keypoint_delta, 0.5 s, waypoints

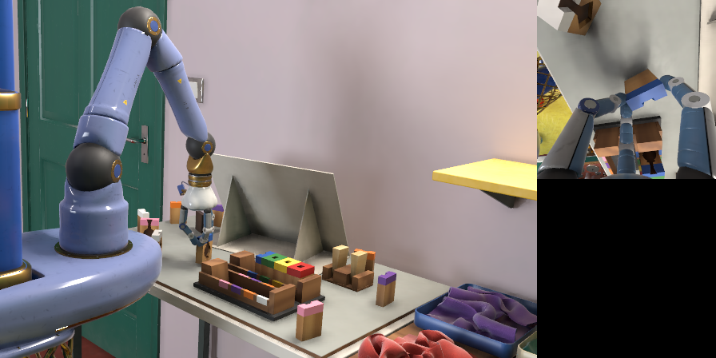R -155 492 1554, 1 100 3, 99 -1 15, 35, tips 0 -8 146, 51 31 150, -7 4 146. Base. Camera 574, 1 20 98, 100 -6 0

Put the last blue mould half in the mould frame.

R516438484515500504486500495t500503499i491495501m504500498 B500500500
